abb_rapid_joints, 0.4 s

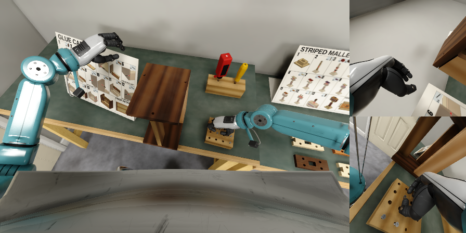R joints 39 53 -79 97 74 -29 -34, 352 -192 842, -1 0 -100, 37 93 -1, 9, tips 18 30 106, 18 64 108, 7 44 74. L joints 16 31 -5 105 87 -42 -63, 532 193 1125, 63 -42 -65, -32 62 -72, 21, tips 15 -29 124, 21 -64 126, 4 -65 125. Torso joints 442. Base. Head 0 62. Camera 95 0 1480, 47 0 -88, 0 -100 0
T_ROB_R: MoveAbsJ [38.7,53.1,-79.4,97.4,73.9,-29.1,-33.6], vmax, fine, tool0;
T_ROB_R: g_MoveTo 8.9;
T_ROB_R: Set_thumb [17.7,29.9,106.3];
T_ROB_R: Set_index [17.6,63.9,107.8];
T_ROB_R: Set_middle [6.7,43.7,73.9];
T_ROB_L: MoveAbsJ [15.6,30.8,-5.0,104.7,87.1,-42.4,-62.5], vmax, fine, tool0;
T_ROB_L: g_MoveTo 20.7;
T_ROB_L: Set_thumb [15.2,-29.0,124.3];
T_ROB_L: Set_index [21.0,-64.5,125.5];
T_ROB_L: Set_middle [4.4,-65.0,125.2];
Set_torso [442.3];
Set_base [0.0,0.0,0.0];
Set_head [0.0,62.1];

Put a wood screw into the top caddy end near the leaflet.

T_ROB_R: MoveAbsJ [38.3,52.3,-79.6,96.0,74.3,-28.6,-34.4], vmax, fine, tool0;
T_ROB_R: g_MoveTo 9.1;
T_ROB_R: Set_thumb [17.8,30.3,106.5];
T_ROB_R: Set_index [18.2,63.9,107.9];
T_ROB_R: Set_middle [6.6,43.8,74.1];
T_ROB_L: g_MoveTo 21.2;
T_ROB_L: Set_thumb [14.8,-28.3,124.7];
T_ROB_L: Set_index [21.0,-64.4,125.6];
T_ROB_L: Set_middle [4.5,-64.8,125.2];
Set_base [0.0,0.1,0.0];
